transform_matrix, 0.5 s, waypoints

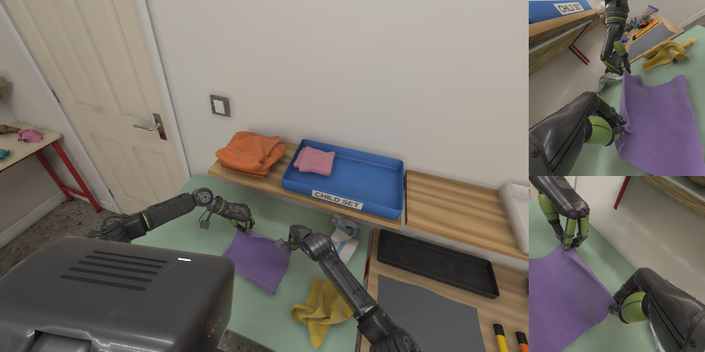R 551 -31 113, 1 19 -98, 91 41 9, 0, tips 14 37 125, 17 51 125, 4 47 125, -13 47 122, -28 49 109. L 554 150 111, 8 -20 -98, -36 91 -22, 0, tips 13 -39 125, 24 -51 126, 3 -52 126, -13 -47 122, -28 -49 109. Base. Camera 28 -136 923, 69 28 -67, 37 -93 0
right matrix: -0.424 0.906 0.009 0.551 0.891 0.415 0.186 -0.031 0.165 0.087 -0.983 0.113; gripper: 0.000; thumb: 0.014 0.037 0.125; index: 0.017 0.051 0.125; middle: 0.004 0.047 0.125; ring: -0.013 0.047 0.122; little: -0.028 0.049 0.109
left matrix: -0.930 -0.357 0.083 0.554 -0.367 0.908 -0.202 0.150 -0.003 -0.218 -0.976 0.111; gripper: 0.000; thumb: 0.013 -0.039 0.125; index: 0.024 -0.051 0.126; middle: 0.003 -0.052 0.126; ring: -0.013 -0.047 0.122; little: -0.028 -0.049 0.109
base: 0.000 0.000 0.000

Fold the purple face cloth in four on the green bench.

right matrix: -0.427 0.904 -0.010 0.499 0.888 0.421 0.182 -0.031 0.169 0.069 -0.983 0.171; thumb: 0.017 0.061 0.116; index: 0.019 0.036 0.120; middle: 0.005 0.041 0.122; ring: -0.013 0.048 0.122
left matrix: -0.930 -0.362 0.067 0.503 -0.368 0.916 -0.159 0.149 -0.004 -0.173 -0.985 0.170; thumb: 0.017 -0.062 0.115; index: 0.020 -0.037 0.121; middle: 0.005 -0.046 0.123
